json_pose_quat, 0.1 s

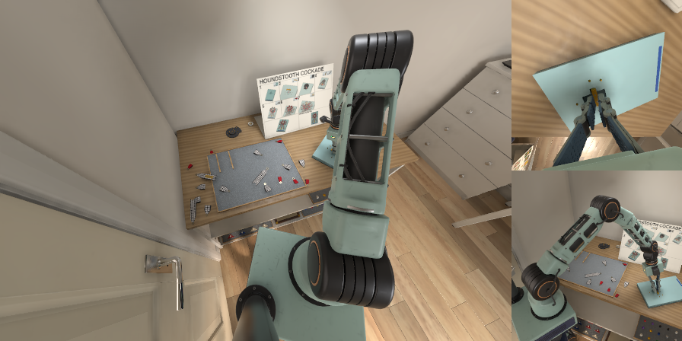R 599 -132 47, 8 -32 -94, 90 -39 21, 9. Base. Camera -14 150 730, 50 11 -86, 22 -98 0
{"arm": {"position": [0.599, -0.132, 0.047], "rotation": [0.161, 0.831, 0.530, -0.053], "gripper": 0.009}, "base": [0.000, 0.000, 0.000]}

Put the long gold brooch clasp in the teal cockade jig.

{"arm": {"position": [0.596, -0.131, 0.046], "rotation": [0.152, 0.830, 0.532, -0.064], "gripper": 0.000}}
